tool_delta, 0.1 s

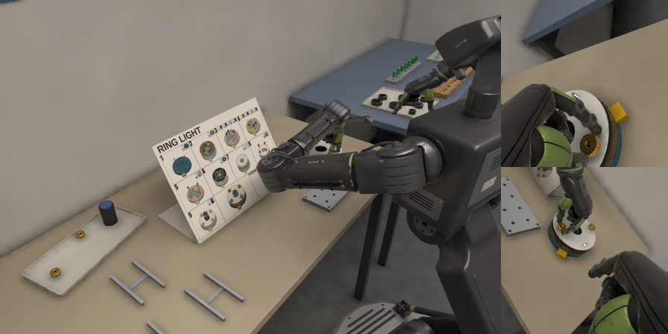R 536 574 1177, -1 100 -1, -98 -1 21, 72, tips 15 -12 123, 15 105 124, 7 44 75, -10 40 67, -21 39 59. L 281 705 1158, 0 100 1, -15 1 -99, 3, tips 0 -34 124, 30 -58 126, 7 -45 73, -10 -40 65, -21 -40 59. Base. Camera 1614, -1 55 83, 100 2 0

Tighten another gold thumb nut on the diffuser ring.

R500500500500500500501t501500500i500500501m500500500r500500500l500500500 L500500500500500500506t502505500i499494500m500500499r500500499l500500500 B500500500
